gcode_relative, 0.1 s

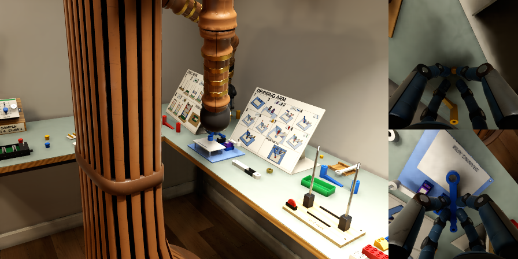R 446 154 86, -1 1 -100, 15 99 1, 20, tips 0 -20 178, 20 1 179, 1 20 178, -19 -1 178. L 762 437 44, 0 0 -100, -100 -5 0, 24, tips 0 22 179, 22 0 179, 0 -22 179, -22 0 179. Base. Camera -525 -964 652, 57 74 -36, 80 -59 4

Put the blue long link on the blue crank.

T1 G91 G1 X0.1 Y-0.3 Z-1.7 A0.0 B0.0 C0.0 S5.2
T2 G91 G1 X0.0 Y0.0 Z0.0 A0.0 B0.0 C0.0 S24.6
